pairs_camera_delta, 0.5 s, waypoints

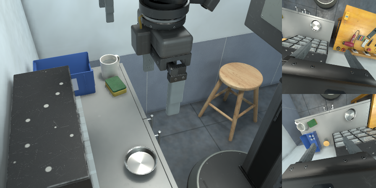R -99 -237 755, -2 75 66, 30 64 -71, 89. L 32 -17 467, 0 74 67, 30 64 -71, 110. Camera 782, 0 -74 -67

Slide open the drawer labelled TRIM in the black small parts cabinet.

R: position x=-23 y=+184 z=-27 rotation rx=-3.8 ry=-7.6 rz=+8.5 grip=-22 | L: position x=+0 y=+1 z=+0
